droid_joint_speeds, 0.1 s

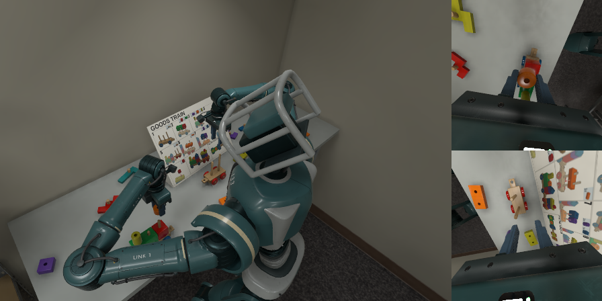R joints 116 59 -100 121 -73 93 -16, 370 -229 210, 0 0 -100, 98 -22 0, 34. L joints 84 49 -74 128 -86 101 -24, 343 164 159, 0 -1 -100, -98 22 0, 35. Torso joints 405. Base. Camera -111 532 938, 37 -65 -66, -83 -55 8

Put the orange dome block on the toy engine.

[0.00, 0.00, 0.00, 0.00, 0.00, 0.00, 0.00, 0.69, -0.08, 0.74, 0.17, 0.17, 0.08, -0.05, -0.47, 0.77, 0.000, 0.000, 0.000, 0.00]
